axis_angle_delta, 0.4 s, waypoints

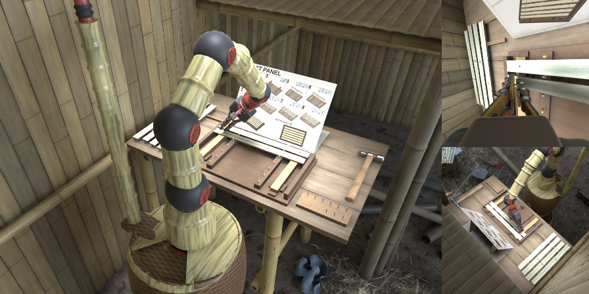R 545 192 861, 7 59 -81, -1 -81 -59, 3. Base. Camera -522 -485 1713, 66 44 -61, 54 -84 -2

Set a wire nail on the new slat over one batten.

position: -0.1 0.2 -0.2; rotation: 0.73 0.66 0.18 0.2; gripper: 1.2
base: 0.0 0.0 0.0
